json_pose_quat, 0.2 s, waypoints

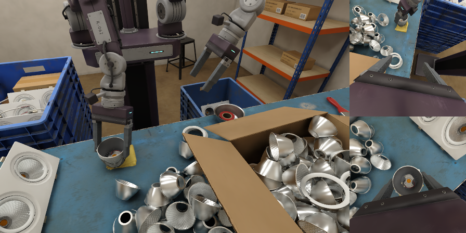R 538 -149 63, 37 -22 -90, -50 -86 1, 87. L 449 177 212, 0 -55 -84, -100 0 0, 100. Camera 972 -69 512, -75 22 -63, 29 96 -1
{"right": {"position": [0.538, -0.149, 0.063], "rotation": [0.061, 0.941, -0.253, 0.215], "gripper": 0.087}, "left": {"position": [0.449, 0.177, 0.212], "rotation": [0.202, 0.677, -0.678, 0.202], "gripper": 0.100}}

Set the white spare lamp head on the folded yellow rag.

{"right": {"position": [0.540, -0.144, 0.062], "rotation": [0.059, 0.941, -0.253, 0.215], "gripper": 0.079}}
